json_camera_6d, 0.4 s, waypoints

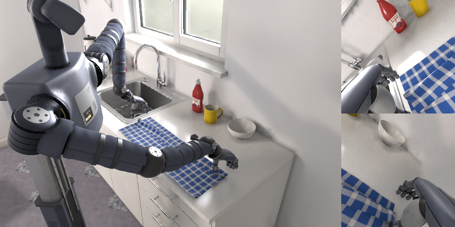R 234 247 1187, 9 86 51, 81 -37 47, 63, tips 15 8 125, 21 86 125, 4 86 126, -13 87 122, -28 88 109. L -185 2 1566, -2 82 57, -78 35 -52, 79, tips 15 0 124, 21 -94 125, 4 -94 125, -13 -94 122, -27 -94 107. Camera 1789, -3 -85 -52
{"right": {"position": [0.234, 0.247, 1.187], "rotation": [-0.584, -0.366, 0.725, 0.806, -0.366, 0.465], "gripper": 0.063, "thumb": [0.015, 0.008, 0.125], "index": [0.021, 0.086, 0.125], "middle": [0.004, 0.086, 0.126], "ring": [-0.013, 0.087, 0.122], "little": [-0.028, 0.088, 0.109]}, "left": {"position": [-0.185, 0.002, 1.566], "rotation": [0.627, 0.451, -0.636, -0.779, 0.345, -0.523], "gripper": 0.079, "thumb": [0.015, 0.000, 0.124], "index": [0.021, -0.094, 0.125], "middle": [0.004, -0.094, 0.125], "ring": [-0.013, -0.094, 0.122], "little": [-0.027, -0.094, 0.107]}}

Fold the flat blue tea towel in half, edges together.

{"right": {"position": [0.226, 0.229, 1.168], "rotation": [-0.585, -0.376, 0.719, 0.807, -0.355, 0.471], "gripper": 0.063, "thumb": [0.015, 0.007, 0.125], "index": [0.021, 0.086, 0.125], "middle": [0.004, 0.086, 0.126], "ring": [-0.012, 0.087, 0.122], "little": [-0.028, 0.089, 0.109]}, "left": {"position": [-0.185, 0.002, 1.566], "rotation": [0.627, 0.451, -0.636, -0.779, 0.346, -0.523], "gripper": 0.079, "thumb": [0.015, 0.000, 0.124], "index": [0.021, -0.094, 0.125], "middle": [0.004, -0.094, 0.125], "ring": [-0.012, -0.095, 0.122], "little": [-0.028, -0.096, 0.107]}}
